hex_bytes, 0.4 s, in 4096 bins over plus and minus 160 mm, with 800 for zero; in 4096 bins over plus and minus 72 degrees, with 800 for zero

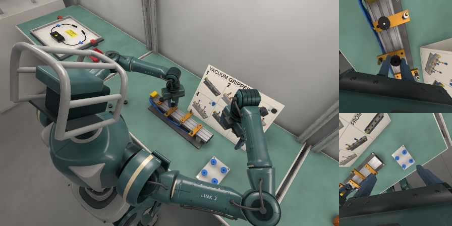R 241 647 387, 0 100 0, 33 0 -94, 110. L 22 802 666, 1 100 0, 96 -1 28, 27. Base. Camera 923, 0 80 60, 100 0 0

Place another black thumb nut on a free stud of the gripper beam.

8008008008008008000007FD80D867800800800FF0800800800
